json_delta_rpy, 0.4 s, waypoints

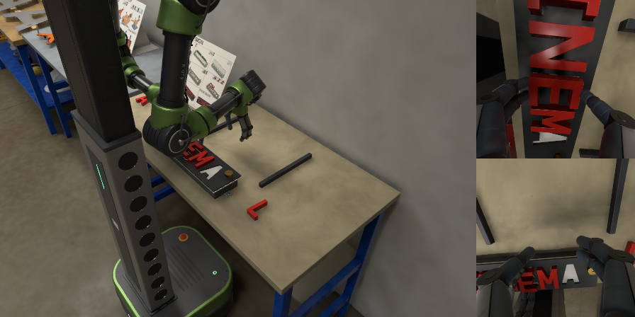R 305 -116 144, 0 1 -100, 0 -100 -1, 64, tips 0 -41 145, 12 40 147, -12 40 147. L 164 -11 78, -1 2 -100, 100 1 -1, 74, tips 0 45 145, 12 -46 146, -12 -46 147. Base. Camera -412 -993 961, 49 59 -64, 77 -64 0

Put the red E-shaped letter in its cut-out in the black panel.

{"right": {"position": {"x": 0.0, "y": 0.3, "z": 0.0}, "thumb": {"thumb_x": 0.0, "thumb_y": 0.4, "thumb_z": 0.0}, "index": {"index_x": 0.0, "index_y": 0.4, "index_z": 0.0}, "middle": {"middle_x": 0.0, "middle_y": 0.4, "middle_z": 0.0}}, "left": {"position": {"x": 0.1, "y": 0.5, "z": -6.5}, "grip": 0.46, "thumb": {"thumb_x": 0.0, "thumb_y": -19.7, "thumb_z": -2.5}, "index": {"index_x": 0.0, "index_y": 18.9, "index_z": -1.5}, "middle": {"middle_x": 0.0, "middle_y": 18.5, "middle_z": -2.0}}, "base": {"forward": -0.1, "left": 0.0, "turn_left": 0.0}}
